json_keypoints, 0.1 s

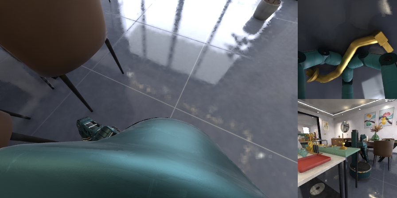R 116 384 -2, 0 0 -100, 97 25 0, 7, tips 0 -20 136, 7 4 136, -7 4 134. Base. Camera 91 18 901, 44 13 -89, 28 -96 0
{"arm": {"points": [116.3, 384.3, 117.8, 103.1, 380.8, -2.2, 129.5, 387.7, -2.2], "thumb": [0.0, -19.5, 136.3], "index": [6.6, 3.8, 135.8], "middle": [-7.5, 4.3, 134.1]}, "base": [0.0, 0.0, 0.000]}

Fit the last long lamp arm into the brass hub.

{"arm": {"points": [116.4, 384.4, 118.3, 106.8, 381.8, -1.7, 126.1, 386.9, -1.7], "thumb": [0.0, -12.1, 132.8], "index": [-0.5, -0.7, 129.8], "middle": [-2.6, 1.7, 130.7]}}
